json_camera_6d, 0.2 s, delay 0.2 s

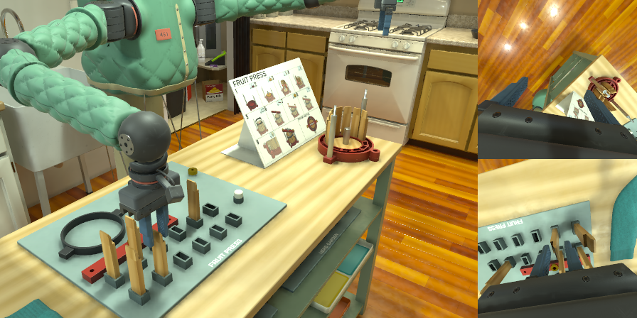R -161 148 782, 0 89 45, -58 36 -73, 28. L 552 -495 1541, 0 89 45, -16 45 -88, 110. Base. Camera 615, 0 -89 -45
{"right": {"position": [-0.161, 0.148, 0.782], "rotation": [0.811, 0.266, -0.521, -0.585, 0.363, -0.725], "gripper": 0.028}, "left": {"position": [0.552, -0.495, 1.541], "rotation": [0.988, 0.069, -0.140, -0.156, 0.448, -0.881], "gripper": 0.110}, "base": [0.000, 0.000, 0.000]}

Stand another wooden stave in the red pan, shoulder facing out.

{"right": {"position": [-0.159, 0.147, 0.783], "rotation": [0.811, 0.266, -0.521, -0.585, 0.363, -0.725], "gripper": 0.028}, "left": {"position": [0.552, -0.495, 1.541], "rotation": [0.988, 0.069, -0.140, -0.156, 0.447, -0.881], "gripper": 0.110}, "base": [0.000, 0.000, 0.000]}
